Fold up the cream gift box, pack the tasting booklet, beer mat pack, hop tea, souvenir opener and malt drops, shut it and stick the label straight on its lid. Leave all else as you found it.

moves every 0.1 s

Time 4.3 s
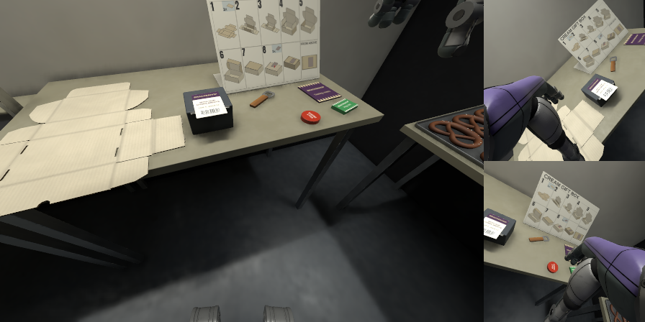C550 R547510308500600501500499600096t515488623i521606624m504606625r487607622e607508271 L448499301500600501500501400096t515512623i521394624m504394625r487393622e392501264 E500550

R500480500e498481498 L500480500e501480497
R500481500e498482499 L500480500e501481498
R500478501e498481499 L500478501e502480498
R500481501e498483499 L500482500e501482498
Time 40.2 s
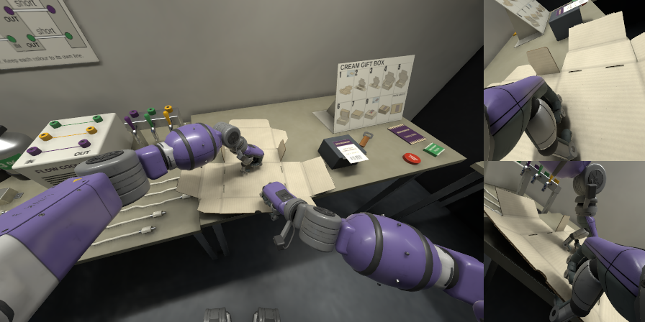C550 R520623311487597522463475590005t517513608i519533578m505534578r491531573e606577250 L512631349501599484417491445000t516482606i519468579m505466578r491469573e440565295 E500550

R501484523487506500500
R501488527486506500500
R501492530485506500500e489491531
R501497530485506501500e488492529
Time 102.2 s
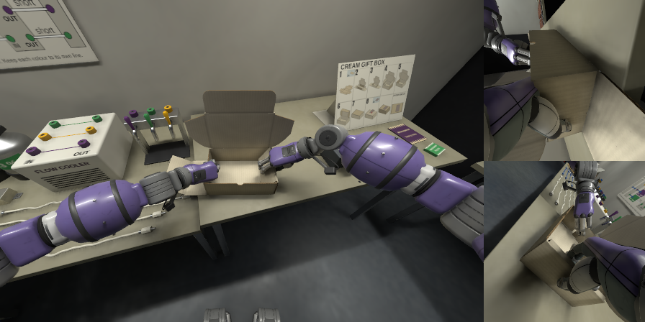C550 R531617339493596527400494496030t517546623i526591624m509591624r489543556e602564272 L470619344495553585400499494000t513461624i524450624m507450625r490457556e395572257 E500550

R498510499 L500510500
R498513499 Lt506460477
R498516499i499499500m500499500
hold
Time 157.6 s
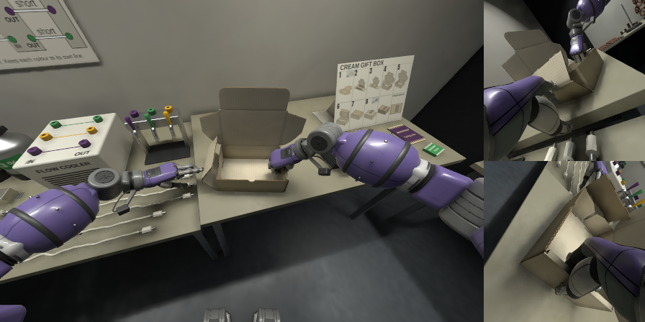C550 R537621341518594527402516510003t514534626i523552621m507553620r489543553e601562275 L450624329543587524424549457062t515461625i521372612m504397626r489459598e390572243 E500550

Li500496497r499489509
Li501494496r500488509
Li501494495r499487508
Li501494494r499486507
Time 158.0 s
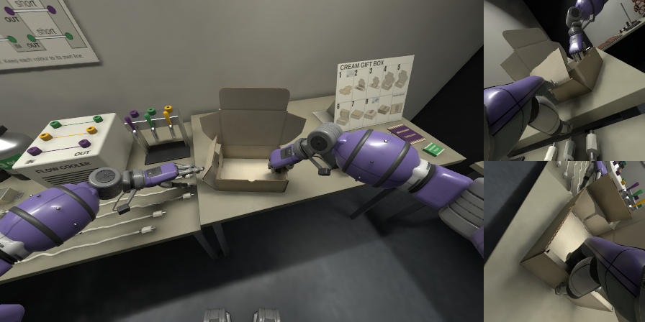C550 R537621341518594527402516510003t514534626i523552621m507553620r489543553e601562275 L450624329541588524424548456064t515461625i522367609m504397626r489443610e390572244 E500550

Li501494494r499485506
Lr499485505
Lr499484503
Li501496496r499484502
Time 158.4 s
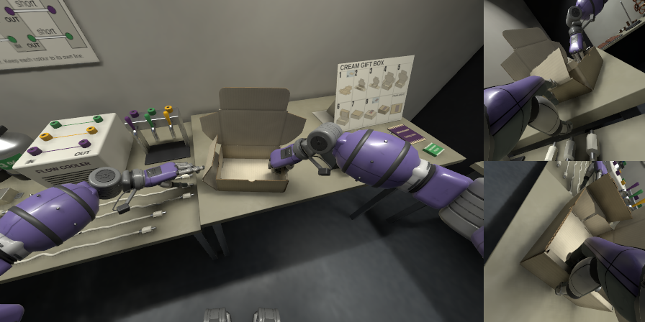C550 R537621341518594527402516510003t514534626i523552621m507553620r489543553e601562275 L450624329541588524424547456065t515461625i523365606m504397626r487424617e390571244 E500550

Lr499483501
L501501502r499483500
Lr499483498
L501502501r499483497
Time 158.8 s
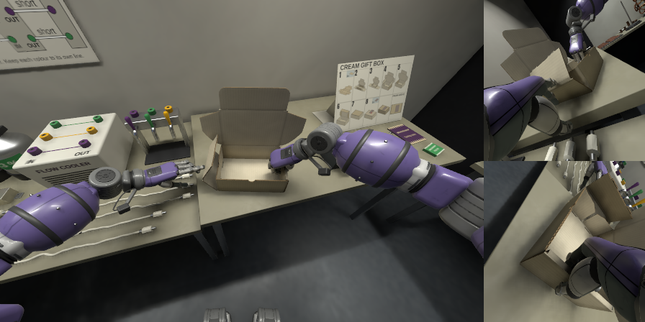C550 R537621341518594527402516510003t514534626i523552621m507553620r489543553e601562275 L450624329541588524424547456066t515461625i523363604m504397626r486401618e390571244 E500550

Li501496495r499483495
Li501494494r499483494
L499498503i502493493r499484493e498495503
L495487506500502500500i501494493r499488495
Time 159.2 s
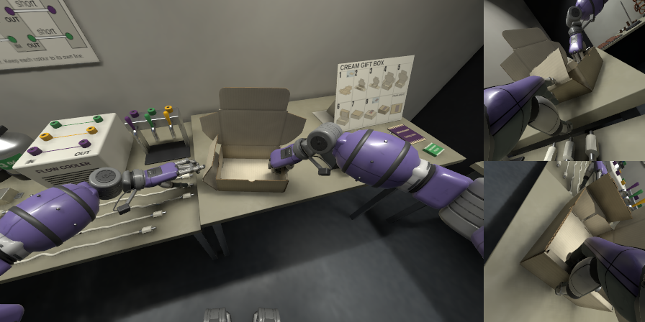C550 R537621341518594527402516510003t514534626i523552621m507553620r489543553e601562275 L450624329541588524424547456068t515461625i524358599m504397626r484379611e389571244 E500550

L492477511502504500500r499492496
L496475518503506499500r499494497
L501478521504507499500r500494498
L503488514r500495498
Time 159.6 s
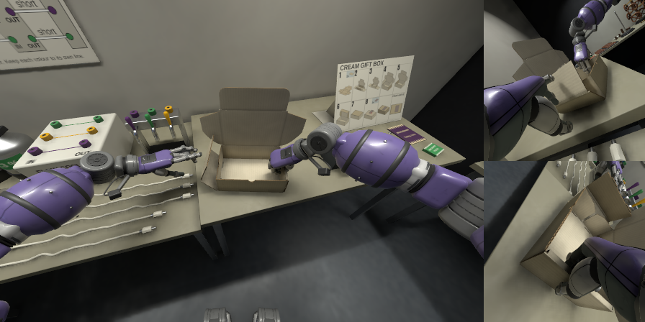C550 R537622341518595527402516510003t514534626i523552621m507553620r489543553e601562275 L449614335544587524421550465070t515461625i524355596m504397626r483368606e390569249 E500550

L501497506r500495498
L500501503500500500500r499495497
Lr499495497
Lt500499500i503508509m500496500r502509508
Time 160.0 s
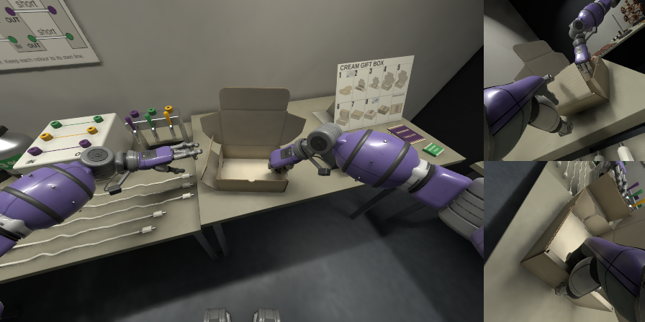C550 R537621341518594527402516510003t514534626i523552621m507553620r489543553e601562275 L449612336544586524420550466070t515461625i524355596m504397626r483361603e390569250 E500550

Lt499502500i500509510r504515511
Lt499503501i498507508r503516511
Lt499504501i497508507r500517509
Lt499504501i498509508r497518508
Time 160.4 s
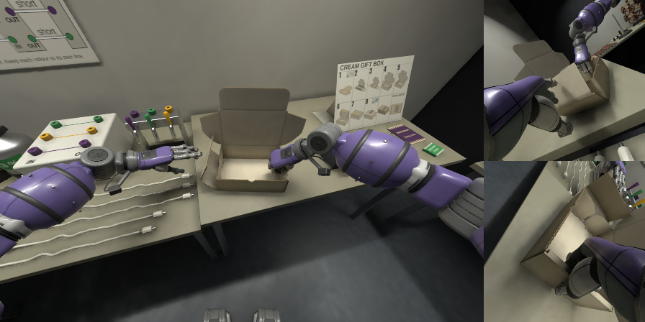C550 R537621341518594527402516510003t514534626i523552621m507553620r489543553e601562275 L449613336544586525420550466069t514464625i524366607m504393626r486380616e390569250 E500550

Lt500502501i498512509r495518506
Lt501498500i499512508r497518505
Lt501496499i499511507r500518503
Lt501496498i499512506r502518502
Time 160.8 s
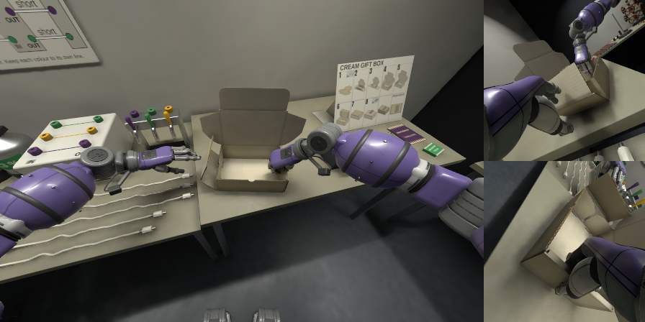C550 R537621341518594527402516510003t514534626i523552621m507553620r489543553e601562275 L449613336544586525420550466061t515463626i522382618m504393626r482405624e390569250 E500550

Li499512506r503518500
Lr503518499
Lr502518497
Lr502517496
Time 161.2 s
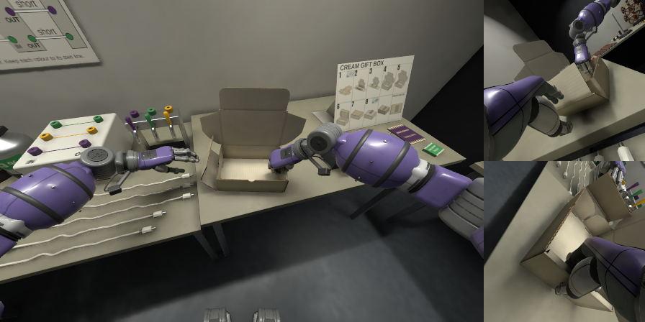C550 R537621341518594527402516510003t514534626i523552621m507553620r489543553e601562275 L449613336544586525420550466053t515461624i521393624m504393626r485429623e390569250 E500550

L501501502500501500500r502516495
L506502503503503499500r502516493
L511502505505505498500r502515492
L513502505506506497500r502514491
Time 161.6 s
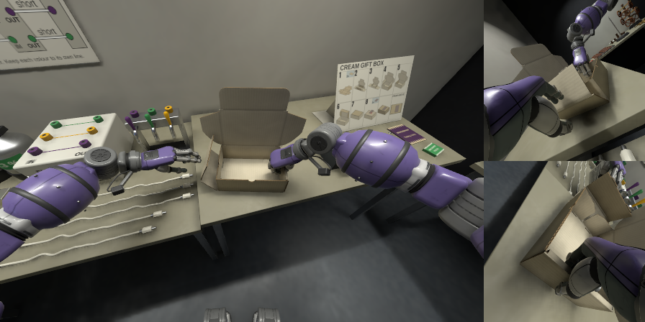C550 R537621342518594527402516510003t514534626i523552621m507553620r489543553e601562275 L452613337546585526420553472053t515461624i521394624m504393626r488450615e392571252 E500550

L513501506506506497500r502513490
L513502506506507497500r502512489
L514501507506508496500r502511489
L515501506506508495500i500503501r501508489
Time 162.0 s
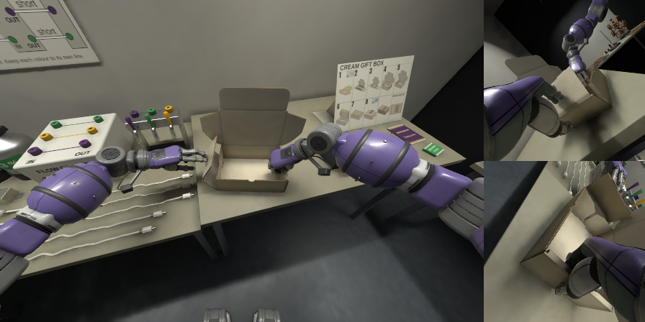C550 R537621342518594527402516510003t514534626i523552621m507553620r489543553e601562275 L458612339554579529421559486053t515461624i521394624m504393626r491467601e397576255 E500550

L516501506507507495500i501507502r501505491
L521502505510504494500i501508502r500502493e513512505
L527502504511501494500i501508502r500501494
L528501502510498498500i500508502r500500494
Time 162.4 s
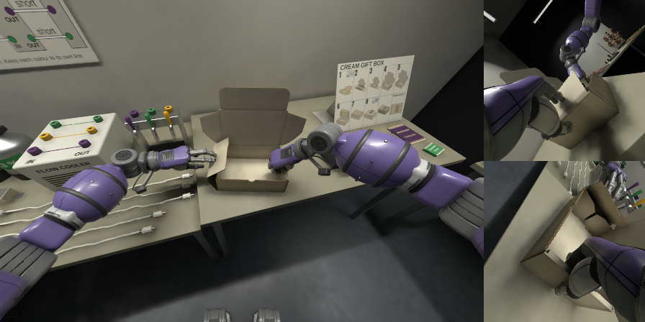C550 R537621341518594527402516510003t514534626i523552621m507553620r489543553e601562275 L467612340563569536426567500049t515461624i521402626m504393626r491471590e404581257 E500550

L527499501508496503500i500508502r500500495
L524501500502498509500i499504501r500499495
L521503501498501513500i498497499r500499495
L513502502496503515500i498489497r500499495
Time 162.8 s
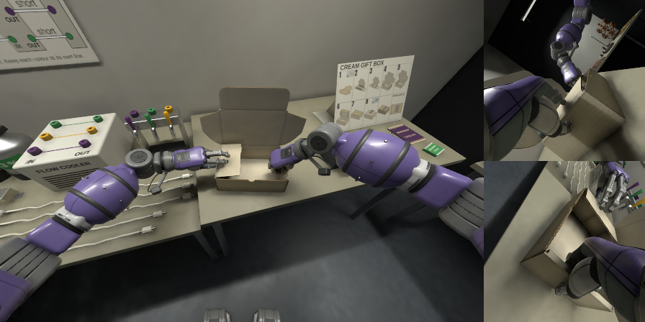C550 R537621341518594527402516510003t514534626i523552621m507553620r489543553e601562275 L477612340554574541419558502046t515461624i520407627m504393626r491471583e404581258 E500550

L506502502496503517500i499484495r500499495e491478519
L504503502497502517500t501496499i501486496e492478518
L504505503497501517500t502492497i503492498e496481517
L504506502498501517500t503490496i505502501e499483517
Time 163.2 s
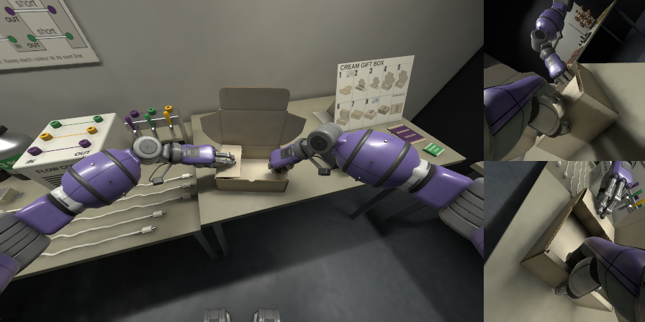C550 R537621341518594527402516510003t514534626i523552621m507553620r489543553e601562275 L479613340534587536407536502054t515460624i520389622m504393626r491470578e401572266 E500550

L505506502498501517500t503490496i505509504
L506507501498501516500t504490496i503512504
L507509501499501515500t505490496i501510503
L507510501499501511500
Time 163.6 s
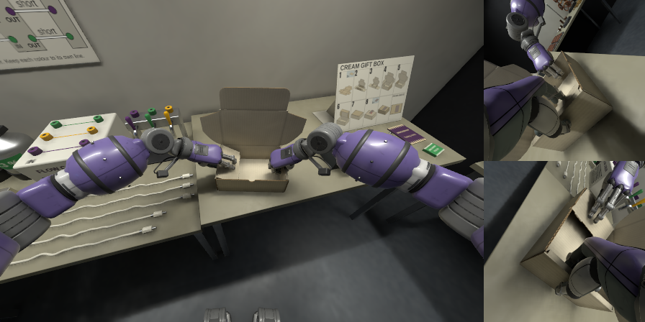C550 R538621342518594527402516510003t514534626i523552621m507553620r489543553e601562275 L479614341512593535401512503047t515458622i524398626m504393626r491470578e402566272 E500550

L506510501499500507500
L505508500499500504500
hold
hold
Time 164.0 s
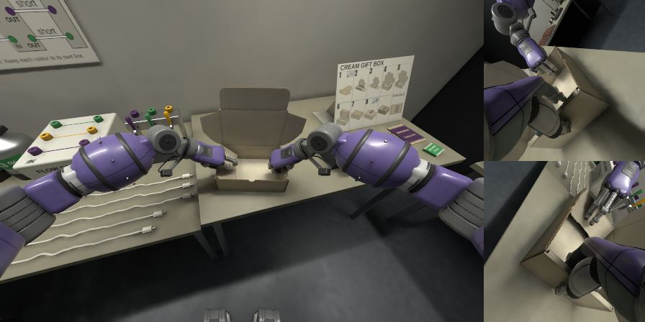C550 R537621342518594527402516510003t514534626i523552621m507553620r489543553e601562275 L479615341505593535400505502046t515458622i524402627m504393626r491470578e403566274 E500550

Lt502500502i497497499m500508500
Lt503498501i497501500m500518501
Lt504495500m500518501
L502504502t504489497i499502500m500517500
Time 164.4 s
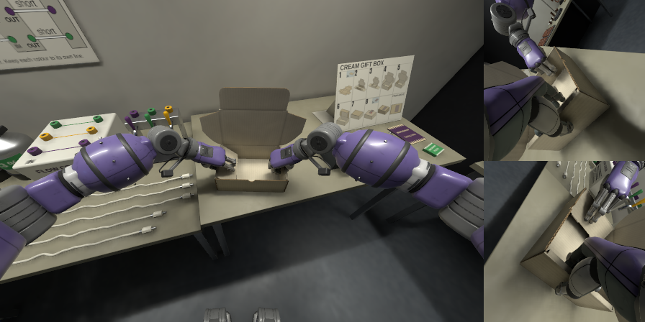C550 R537621341518594527402516510003t514534626i523552621m507553620r489543553e601562275 L479616340506594535400505502043t516462625i521401626m504408626r491470578e403566274 E500550

Lt504488496m500518498
Lt503490496m500518497
Lt503492497m500517497
Lt502492497m500517496
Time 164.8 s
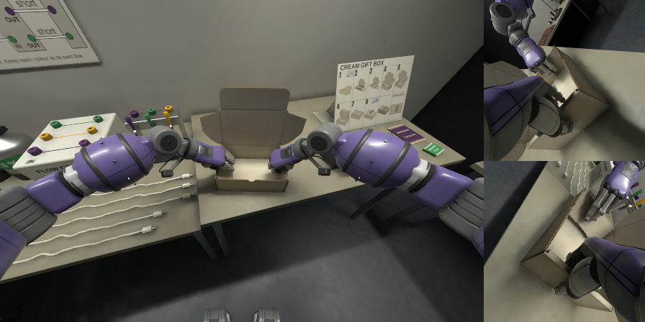C550 R537621341518594527402516510003t514534626i523552621m507553620r489543553e601562275 L479616341505594535400505502034t516461624i521402626m504422625r491470578e403566274 E500550

hold
hold
hold
L501503501499500500500t499504500i503499499m503497501r499496494
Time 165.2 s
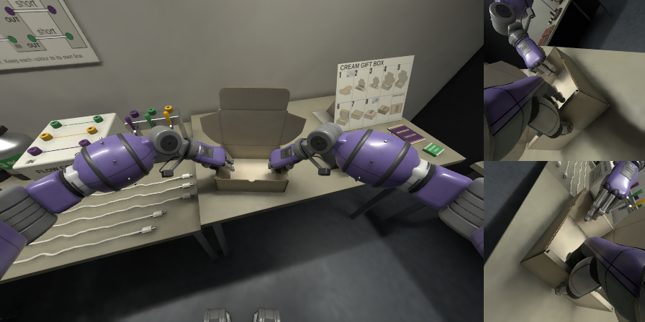C550 R537621341518594527402516510003t514534626i523552621m507553620r489543553e601562275 L479616341505594535400505502031t516462624i521402626m503429624r491470578e403566274 E500550

L502503501499500501500i503502499r499490488
L502504502499500502500i502503499
L500504502499500502500t500503500i501505500
L500503502500500502500i500506500m500500501
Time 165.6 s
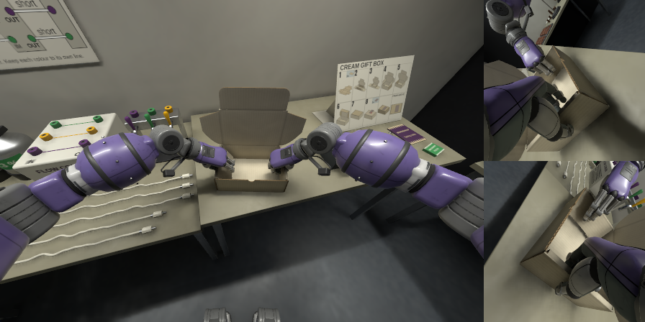C550 R537621341518594527402516510003t514534626i523552621m507553620r489543553e601562275 L480616340503594534400502502037t515467624i524405625m506425625r490460566e404566275 E500550

L500503502500500502500t500502500i500507500
L500503502499500503500t500503500i500506500
Lt500503500i500506500
L500502502500500502500t500503500i500506500m500501499
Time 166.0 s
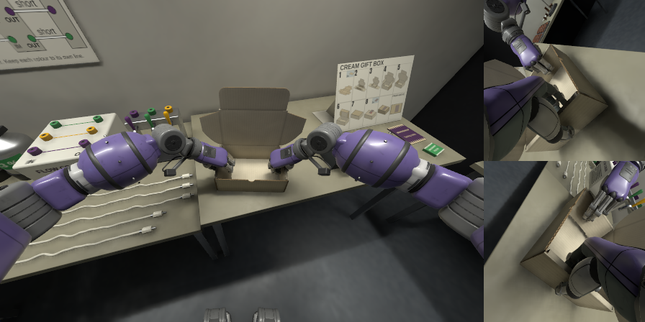C550 R537621341518594527402516510003t514534626i523552621m507553620r489543553e601562275 L480617340500594534400499502036t515470624i524414625m506424626r490460566e404566276 E500550

L499502502500500503500t500502500i500506500
L498503502t500502500i500505500
L498503502500499502500i500505500m501500500
L498502502500499502500t500502500i500501500
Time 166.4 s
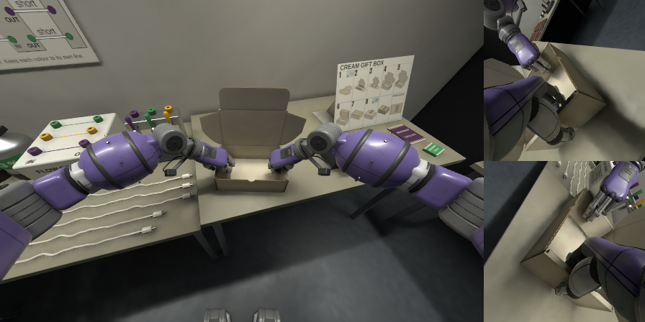C550 R537621341518594527402516510003t514534626i523552621m507553620r489543553e601562275 L479617340497594535400496502036t515473624i524420625m506423625r490460566e405565276 E500550

L498502502500499503500t501494498i500503500m500503499r500500499
Lr500500498
L498502502499499502500
Lt500498500m500503500
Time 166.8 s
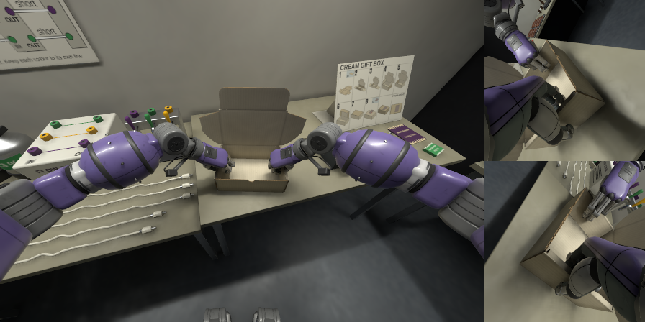C550 R537621341518594527402516510003t514534626i523552621m507553620r489543553e601562275 L479617340494594534400493500031t516467623i524420625m506424625r490460564e405565277 E500550

Lr500500499
hold
Lt500499500i500503500m500504499
hold
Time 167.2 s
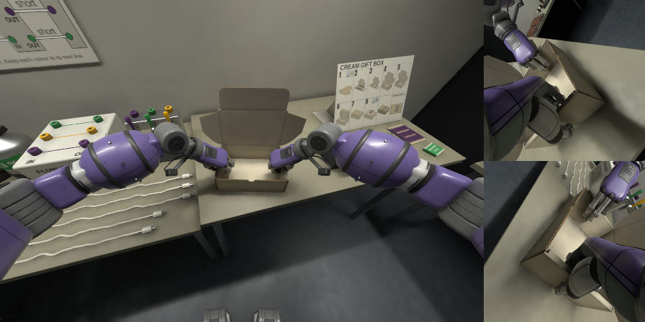C550 R537621341518594527402516510003t514534626i523552621m507553620r489543553e601562275 L478617340493594534400492500029t516466623i524421625m506424625r490460563e405565277 E500550

L500502502
L501502502t500499500
L501502502i500503500
L502502502m500503500
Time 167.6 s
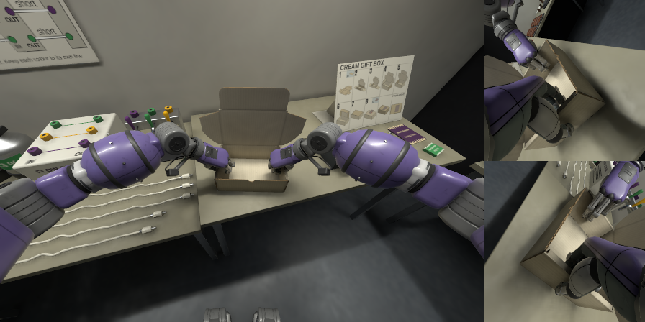C550 R537621341518594527402516510003t514534626i523552621m507553620r489543553e601562275 L479617340493594534400492500027t516465623i524422625m506425625r490460563e405565277 E500550

L502502502m500503500
Lt500499500i500502500m500503500
Li500502500
hold
Lt500498500i500502500m500503500
L500502502
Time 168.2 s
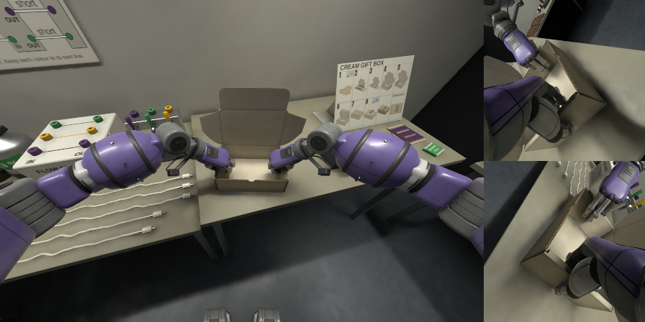C550 R537621341518594527402516510003t514534626i523552621m507553620r489543553e601562275 L480617340493594534400492500025t516465623i524424625m506427625r490460563e406565277 E500550

L501502502i499503499m500503499
L503502502t500496499i499504499m500504499
L503502502t500494498m500504499r500499499
L503502502t501492498i500503500
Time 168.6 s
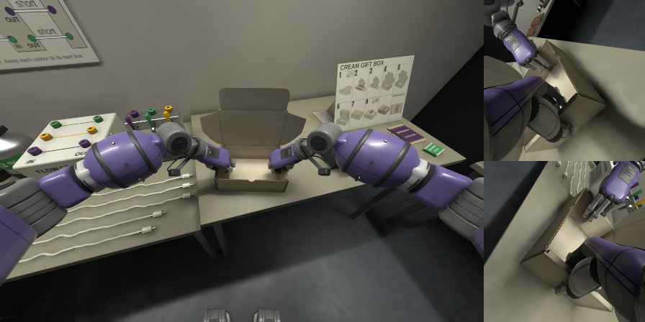C550 R537621341518594527402516510003t514534626i523552621m507553620r489543553e601562275 L480617340493594534400492500023t515466623i523426625m506429625r490459563e406566277 E500550

Lt501490497m500504499
Lt501489497i500503500r500500499
Lt501487496i500504500m500505499
Lt501486495
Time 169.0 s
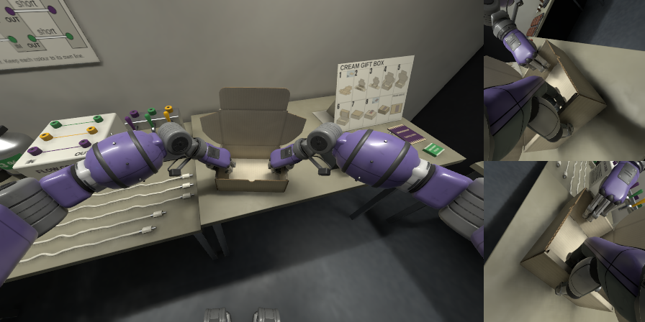C550 R537621342518594527402516510003t514534626i523552621m507553620r489543553e601562275 L480618340493594534400492500021t515465623i523427625m506430624r490459562e406566277 E500550

L502501502t501485495i500505499m500506499r500500499
Lt502484495
L503501502t502483494i499505499m500506498
Lt502482493m500506498r500500499
Lt502481493i499505499m500507498
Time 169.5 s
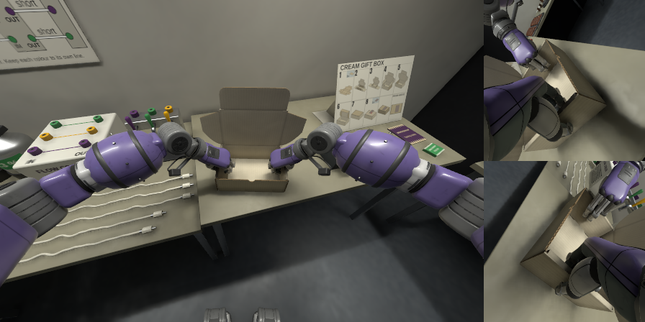C550 R537621342518594527402516510003t514534626i523552621m507553620r489543553e601562275 L480618340492594534400492500018t515464623i523430625m506432625r490459560e406566277 E500550

Lt502480492m500508497
Lt502479491i500506499
Lt503477491m499509497
Lt503476490i500506499r500499499
Lt503475489i499507498m499510496
L503501502
L502501502t503474488i499508498m500511496r500500499
L501501502t504473487
L500501502t504472487i499509498
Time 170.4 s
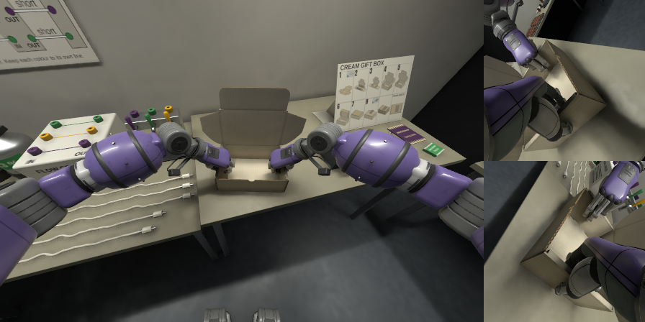C550 R537621342518594527402516510003t514534626i523552621m507553620r489543553e601562275 L480618340493594534400492500017t515463623i523430625m506432625r490458559e406565277 E500550

Lt504471486m500513495
Li499511498
Lt504470485i499511497m499514494r500500499
hold
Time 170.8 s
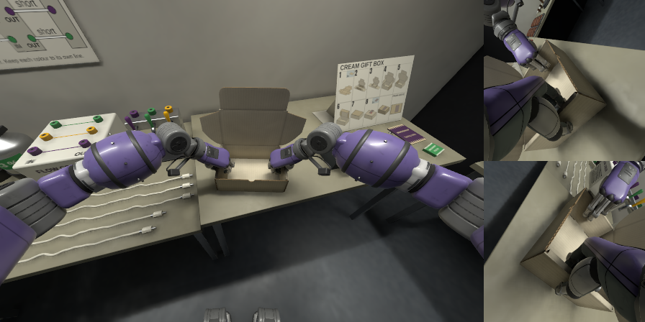C550 R537621341518594527402516510003t514534626i523552621m507553620r489543553e601562275 L480618340493594534400493500017t516462623i523430625m506432625r490458558e406565277 E500550

Lt504468484i499512497m499515494
Lt504468483i499512497m500515494r500499499
L501501502500500498500t505467482i499513497m500516494
L500501502500502493500t505466481i499513496m499516493
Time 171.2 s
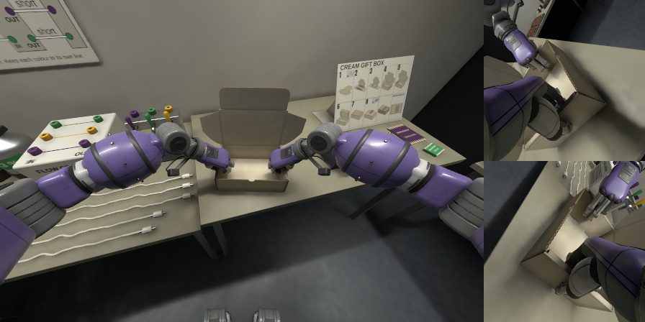C550 R537621341518594527402516510003t514534626i523552621m507553620r489543553e601562275 L480618340494594534400494500015t516462623i523431625m506432625r490457557e405566277 E500550

L499501501499503489500
L498501501499501487500t505466480i498514496m499517492
L499502502500500487500
L499501502501500488500
